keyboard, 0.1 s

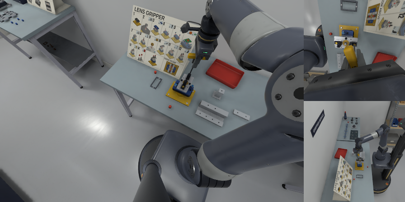R 197 389 382, 0 100 0, 14 0 99, 17. Base. Head 30 64. Camera 611, 0 90 44, 100 0 0

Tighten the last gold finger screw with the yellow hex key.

> q13 x17
